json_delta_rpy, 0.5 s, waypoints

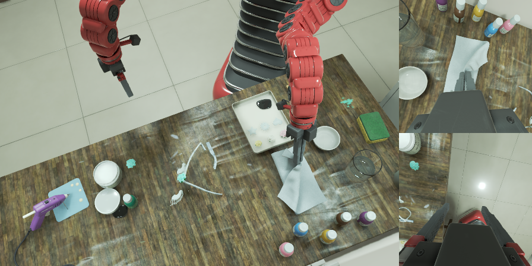R 691 -277 147, 0 0 -100, -64 -77 0, 80. L 697 311 77, 38 22 -90, 85 -47 24, 4. Camera 1111 253 1021, -36 -24 -90, -42 91 -7

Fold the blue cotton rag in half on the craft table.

{"right": {"position": {"x": 0.7, "y": -0.2, "z": -0.7}}, "left": {"position": {"x": -29.0, "y": 10.0, "z": -31.6}, "rotation": {"roll": -4.5, "pitch": -2.7, "yaw": 4.6}, "grip": 0.00}}
